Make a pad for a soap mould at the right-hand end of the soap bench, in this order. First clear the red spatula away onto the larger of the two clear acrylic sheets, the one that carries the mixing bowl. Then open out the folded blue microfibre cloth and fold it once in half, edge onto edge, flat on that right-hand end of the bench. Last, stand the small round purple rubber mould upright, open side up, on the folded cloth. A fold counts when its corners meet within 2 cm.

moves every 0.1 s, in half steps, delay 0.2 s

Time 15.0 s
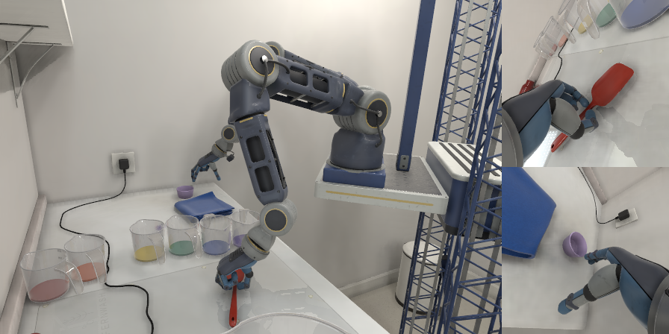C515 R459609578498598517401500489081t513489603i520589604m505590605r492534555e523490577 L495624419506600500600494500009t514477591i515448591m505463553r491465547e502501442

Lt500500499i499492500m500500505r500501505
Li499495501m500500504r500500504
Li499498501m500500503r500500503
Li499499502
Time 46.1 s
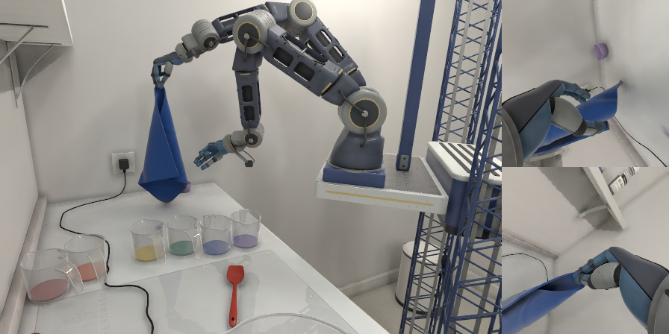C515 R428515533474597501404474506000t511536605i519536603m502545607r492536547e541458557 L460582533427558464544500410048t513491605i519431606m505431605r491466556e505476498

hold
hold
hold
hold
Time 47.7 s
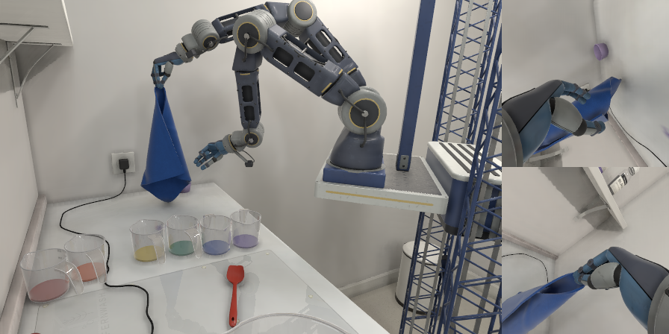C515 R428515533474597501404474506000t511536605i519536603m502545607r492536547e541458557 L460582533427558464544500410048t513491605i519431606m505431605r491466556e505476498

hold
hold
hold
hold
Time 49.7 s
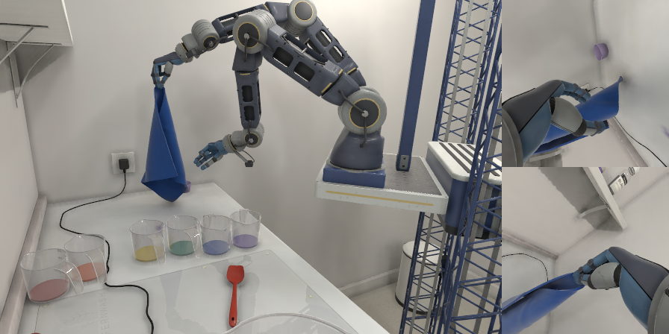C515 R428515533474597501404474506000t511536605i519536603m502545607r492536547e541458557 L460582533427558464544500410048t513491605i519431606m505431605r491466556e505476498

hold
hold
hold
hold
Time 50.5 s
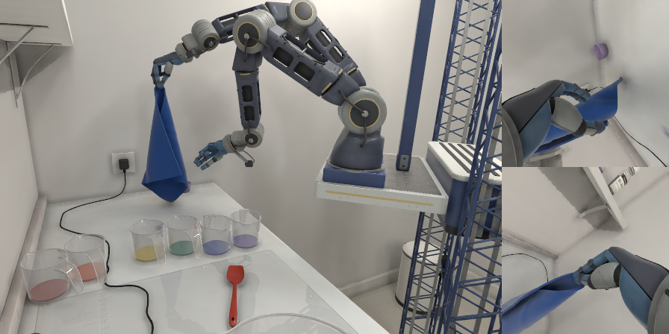C515 R428515533474597501404474506000t511536605i519536603m502545607r492536547e541458557 L460582533427558464544500410048t513491605i519431606m505431605r491466556e505476498

hold
hold
hold
hold
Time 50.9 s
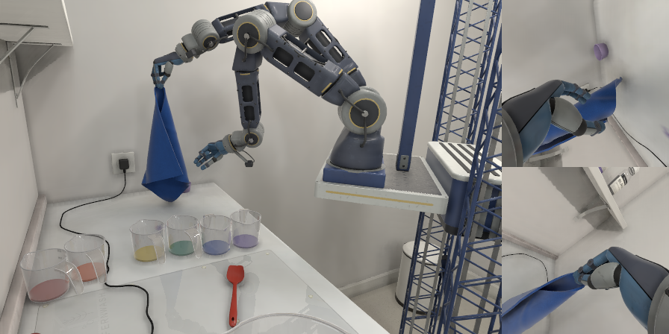C515 R428515533474597501404474506000t511536605i519536603m502545607r492536547e541458557 L460582533427558464544500410048t513491605i519431606m505431605r491466556e505476498

hold
hold
hold
hold
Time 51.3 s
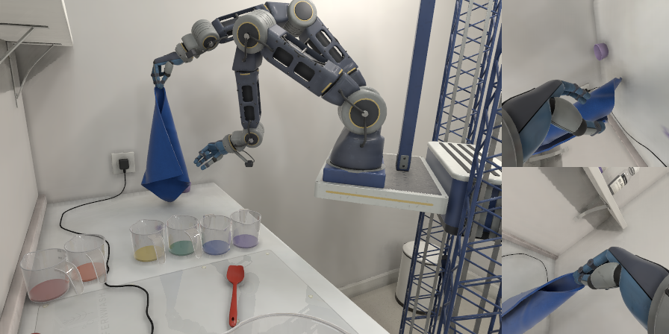C515 R428515533474597501404474506000t511536605i519536603m502545607r492536547e541458557 L460582533427558464544500410048t513491605i519431606m505431605r491466556e505476498

hold
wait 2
L493498485500514500500t500498500m500501500
L483498470500528500500t500493499i500502499m500504499r500500499
L480498460500534500500t500498500i500500499m500501500
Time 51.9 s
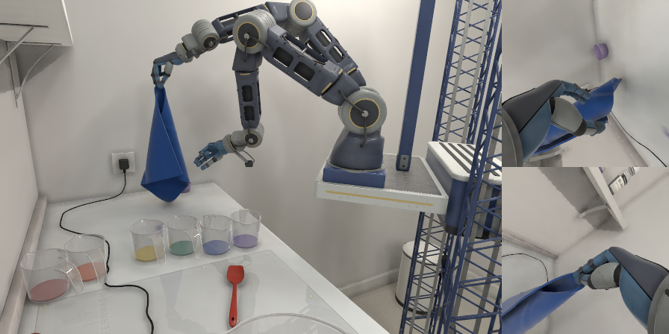C515 R428515533474597501404474506000t511536605i519536603m502545607r492536547e541458557 L459582532425558467540500408048t513491605i519431606m505431605r491466556e505475496

L478498461500536500500t500493499i500504499m500504499
L475500463501532502500t500498500i500501500m500501500
L475500469501528502500t500493499i500504500m500504499r500500499
L475504479500516500500t500502501i501501501m500500501r500500501
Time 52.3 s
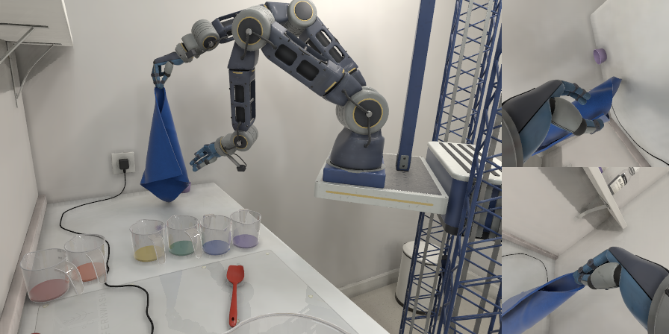C515 R428515533474597501404474506000t511537605i519536603m502545607r492536547e541458557 L454581525420557485518500402039t513485604i519433605m505434605r491466555e504475481

L476506489
L473506496e491514486
R503496500 L472506497t500502500
L472506497
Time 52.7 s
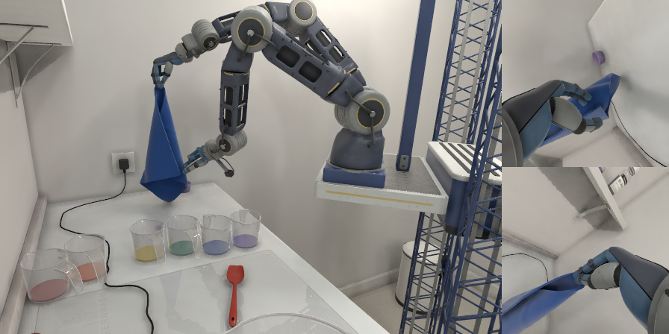C515 R428515533474597501404474506000t511537605i519536603m502545607r492536547e541458557 L448583522418557493509500400039t513486605i520435606m505434606r491466556e503478476

L473506496
L473506496
L476504496
L486502499
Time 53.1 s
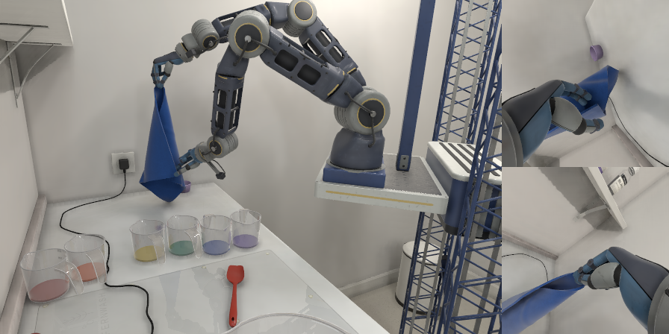C515 R428514533474597501404474506000t511537605i519536603m502545607r492536547e541458557 L441585521418557493509500400040t513487605i520435606m505434606r491466556e501481474

hold
hold
hold
hold
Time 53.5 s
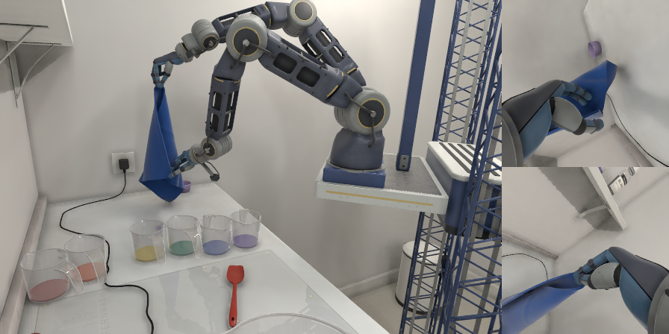C515 R428514533474597501404474506000t511537605i519536603m502545607r492536547e541458557 L439586521418557493509500400040t513487605i520435606m505434606r491466556e500482474

hold
hold
hold
hold
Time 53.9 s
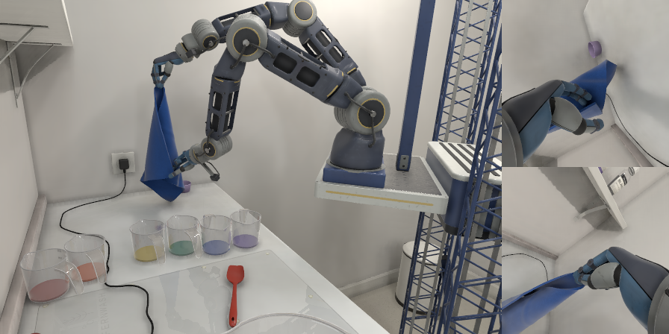C515 R428514533474597501404474506000t511537605i519536603m502545607r492536547e541458557 L439586521418557493509500400040t513487605i520435606m505434606r491466556e500482474

hold
hold
hold
hold
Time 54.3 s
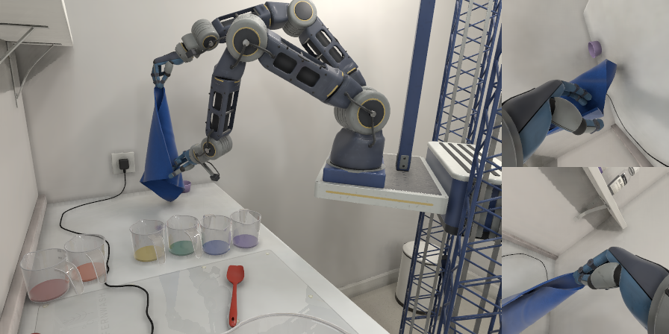C515 R428514533474597501404474506000t511537605i519536603m502545607r492536547e541458557 L439586521418557493509500400040t513487605i520435606m505434606r491466556e500482474

hold
hold
hold
hold
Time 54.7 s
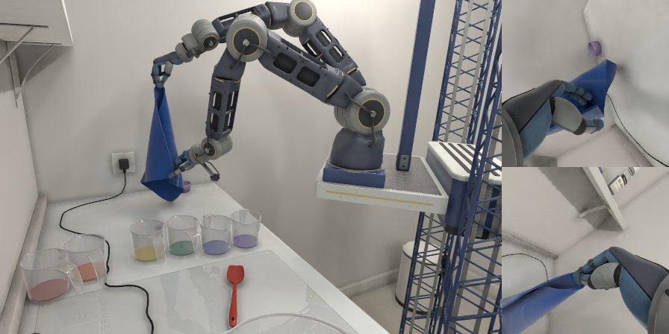C515 R428514533474597501404474506000t511537605i519536603m502545607r492536547e541458557 L439586521418557493509500400040t513487605i520435606m505434606r491466556e500482474

hold
hold
hold
hold
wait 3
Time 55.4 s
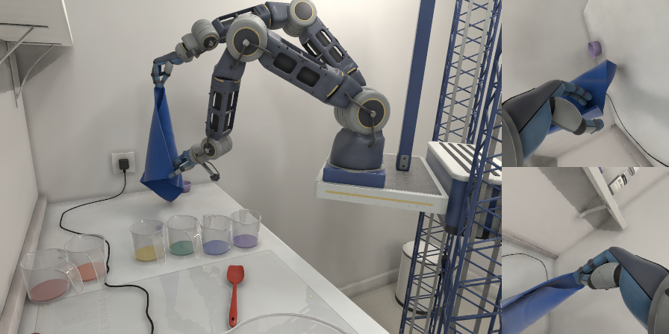C515 R428514533474597501404474506000t511537605i519536603m502545607r492536547e541458557 L439586521418557493509500400040t513487605i520435606m505434606r491466556e500482474

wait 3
L500498500500500503500t500495500i500506500m500506500
hold
L500498500498500504500t500495500i500506500m500506500
L498498501499500506500t500495500i500507500m500506500
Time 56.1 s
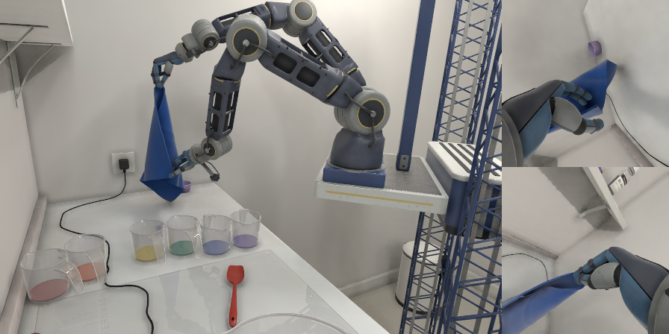C515 R428514533474597501404474506000t511537605i519536603m502545607r492536547e541458557 L439586521418556493509500400033t513484605i520439606m505439606r491466556e500482474

L498498501501500504500t500496500i500507500m500506500
L497498500501500504500t500496500i500507500m500506500
L497498500499500506500t500495500i499507500m500506500
L498498501499500506500t500495500i499507500m500506500
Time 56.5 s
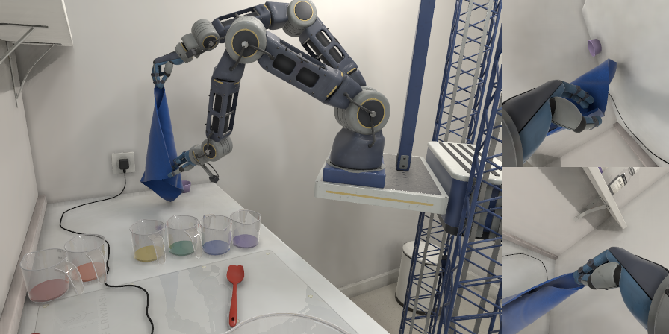C515 R428514533474597501404474506000t511537605i519536603m502545607r492536547e541458557 L438585521416554493509500400021t513479605i520447606m505446606r491466556e499483475

L500498500498500504500t500495500i500507500m500506500
L500498500498500504500t500495499i500507499m500506499
L500498500t500495500i500507499m500506500
Lt500495500i500506499m500506500
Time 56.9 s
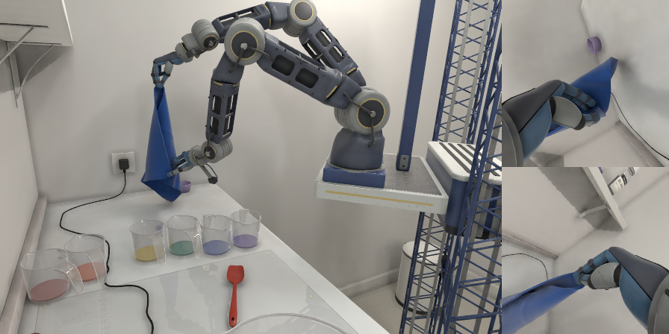C515 R428514533474597501404474506000t511537605i519536603m502545607r492536547e541458557 L437585521414550492509500400007t513473605i520455606m505453606r491466556e499484476

Li500505499m500505500
Lt500494500m500506499
Lt500492499
Lt500491497i498504498m500505497
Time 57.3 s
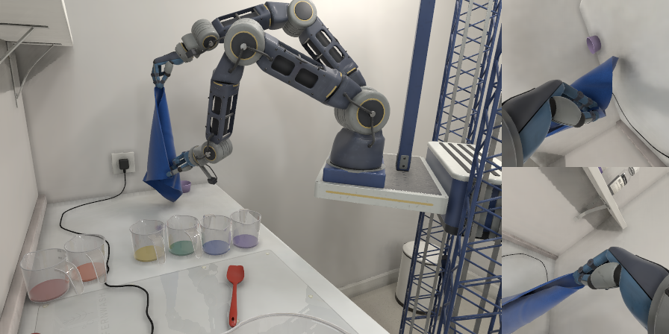C515 R428514533474597501404474506000t511537605i519536603m502545607r492536547e541458557 L437585521414550492509500400001t513472605i521459605m505457606r491466556e499484476

Lt501482494i497508497m499509495r500500498
Lt502475489i495511495m498513492
Lt503473489r500500497
hold
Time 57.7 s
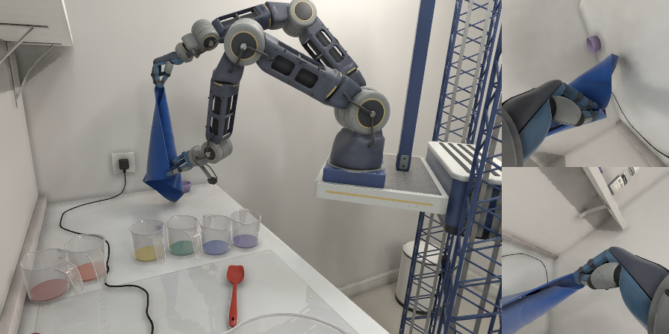C515 R428514533474597501404474506000t511537605i519536603m502545607r492536547e541458557 L437585521414550492509500400000t513471605i521461604m505459606r491466554e499484476

Lr500500498
Lr500500498
Lr500500498
Lr500500498
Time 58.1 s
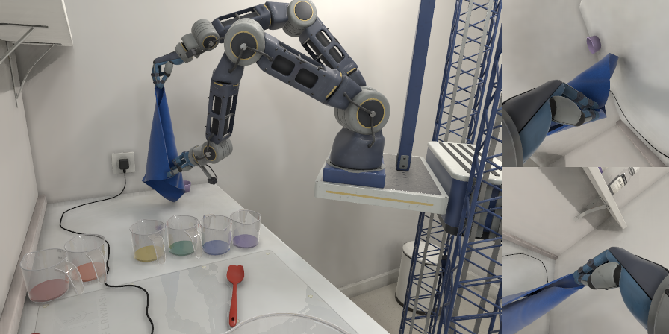C515 R428514533474597501404474506000t511537605i519536603m502545607r492536547e541458557 L437585521414550492509500400000t513471605i522461604m507459606r491466551e499484476

Lr500500498
Lr500499498
R501500502 L503490495502500499500r500499498
R495502507 L506474482504496492500
R486506511500498500500 L508454465504490483500r500499499
R480510516500494500500 L508438452507486476500r500499499
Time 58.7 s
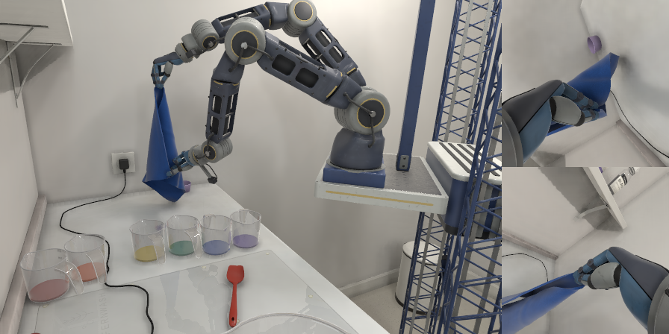C515 R426515534474597501404474506000t511537604i519536603m502545607r492536547e541459558 L437582518417554491511501401000t513471605i522461604m507459606r491465548e500482474

R474514519501494502500 L505428447510484474500
R467520517500494503500 L496426444510484474500r500499499
R461522516499494508500 L484428446511486473500e552464434
R459524516500496516500 L475434451516486472500e541490412
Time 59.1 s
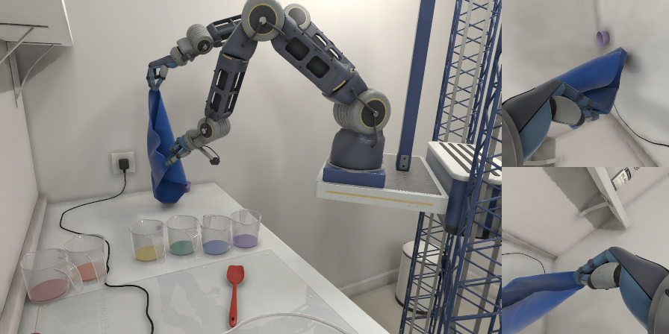C515 R419519538473596500404473501000t511537604i519536603m502545607r492536547e535465561 L437568506430570486523504403000t513471605i522461604m507459606r491464547e512467466

R456526513499496521500 L468436451517486473500e531520392
R453530512499494524500 L459438453517486473500
R454528510499494521500 L458442455517488476500
R460524505498496517500 L466452461513490481500
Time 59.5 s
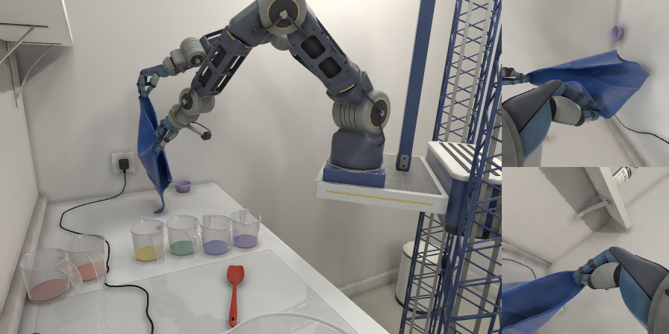C515 R410525541460592499408460498000t511537604i519537603m502545607r492536547e530471559 L431556497446583489534509406000t513471605i522461604m507459606r491464547e520470444

R467520504499498514500 L473462470512492483500
R468516503500496516500e475536419 L474466475510492484500
R450520499499496521500m502485492e464566424 L462462464514490486500
R432524496500496526500e451596447 L452458457517490486500
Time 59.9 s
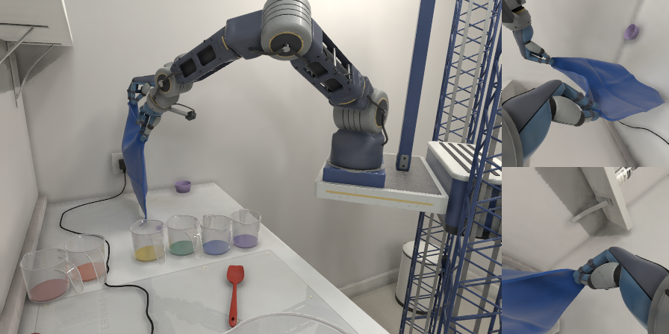C515 R401530541450587496414450495000t512537604i519537604m502545607r492536547e524477546 L424547490459591493542512410000t513471605i521462604m507459606r491464547e520482431

R425530487499496527500 L447462451517490486500
R426530483499496527500 L450470455515488487500
R444522482499496521500 L462478466514490491500
R464514491497496515500 L477484478509494495500
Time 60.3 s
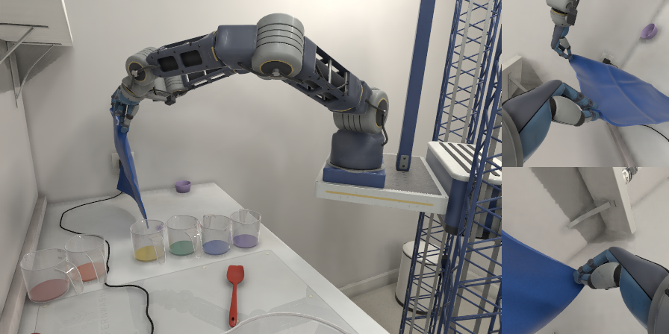C515 R384536538435576494425435493000t512537604i519537604m504545607r492536547e514501539 L412540480469595502551518416000t513471605i521462604m507459606r491464547e515492429

R483504498498498510500 L490490488
hold
R503496503
L503498500
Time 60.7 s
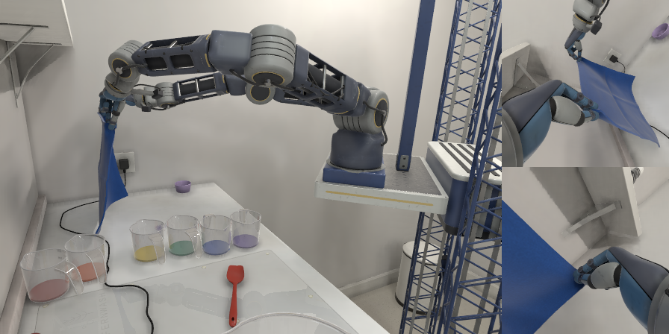C515 R379538536430571492430429492000t512537604i519537604m504545607r492536547e510514542 L409538477471596505554521418000t513471605i521462604m507458606r491464547e512495430

hold
hold
hold
hold
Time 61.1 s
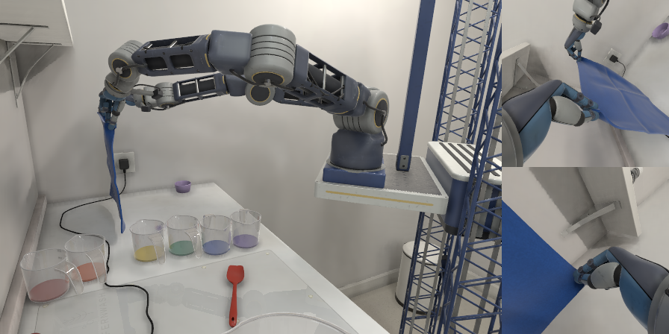C515 R379538537430571492430429492000t512537604i519537604m504545607r492536547e510515543 L409538477471596505554520418000t513471605i521462604m507458606r491464547e512495430

hold
hold
hold
hold
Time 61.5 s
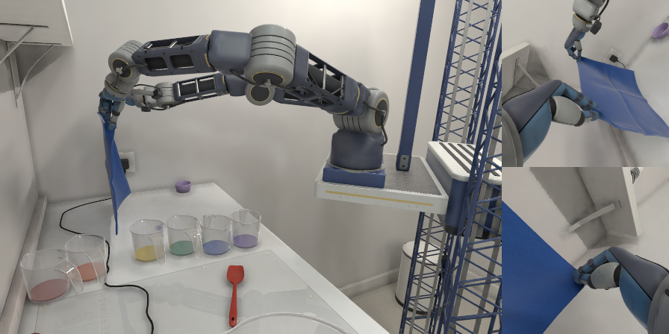C515 R379538537430571492430429492000t512537604i519537604m504545607r492536547e510515543 L409538477471596505554520418000t513471605i521462604m507458606r491464547e512495430

hold
hold
hold
hold
